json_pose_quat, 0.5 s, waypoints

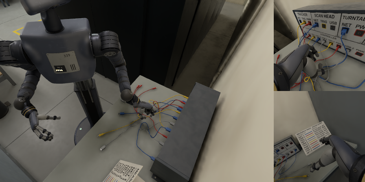R 315 -115 242, 22 86 -46, 97 -14 20, 96, tips 15 -12 123, 21 106 124, 4 106 125, -13 107 122, -28 104 102. L 302 411 119, 47 9 -88, 15 -99 -2, 15, tips 17 -26 106, 17 -68 108, 7 -43 74, -10 -40 66, -22 -39 59. Base. Camera 749 209 979, -62 16 -77, 22 98 3
{"right": {"position": [0.315, -0.115, 0.242], "rotation": [0.271, -0.611, -0.597, -0.443], "gripper": 0.096, "thumb": [0.015, -0.012, 0.123], "index": [0.021, 0.106, 0.124], "middle": [0.004, 0.106, 0.125], "ring": [-0.013, 0.107, 0.122], "little": [-0.028, 0.104, 0.102]}, "left": {"position": [0.302, 0.411, 0.119], "rotation": [0.028, -0.966, -0.070, -0.246], "gripper": 0.015, "thumb": [0.017, -0.026, 0.106], "index": [0.017, -0.068, 0.108], "middle": [0.007, -0.043, 0.074], "ring": [-0.010, -0.040, 0.066], "little": [-0.022, -0.039, 0.059]}, "base": [0.000, 0.000, 0.000]}

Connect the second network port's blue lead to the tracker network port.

{"right": {"position": [0.315, -0.116, 0.242]}, "left": {"position": [0.270, 0.305, 0.078], "rotation": [-0.047, -0.950, 0.186, -0.245], "thumb": [0.016, -0.026, 0.106], "ring": [-0.010, -0.040, 0.065], "little": [-0.021, -0.039, 0.060]}}
